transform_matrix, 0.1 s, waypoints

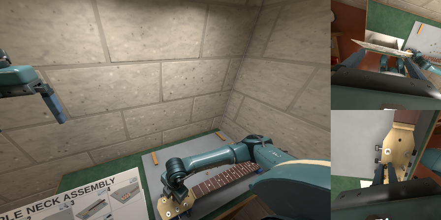R 297 -143 67, 0 1 -100, -94 -33 -1, 12. L 414 184 488, 0 0 -100, 0 -100 0, 110. Base. Head -22 32. Camera 113 -34 650, 79 -32 -53, -37 -93 0
right matrix: 0.333 -0.943 0.003 0.297 -0.943 -0.332 0.014 -0.143 -0.013 -0.007 -1.000 0.067; gripper: 0.012
left matrix: 1.000 0.000 0.000 0.414 0.000 -1.000 0.000 0.184 0.000 0.000 -1.000 0.488; gripper: 0.110
base: 0.000 0.000 0.000
head: -0.383 0.560

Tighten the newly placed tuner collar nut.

right matrix: -0.158 -0.987 0.002 0.298 -0.987 0.158 0.016 -0.142 -0.017 0.000 -1.000 0.068; gripper: 0.007
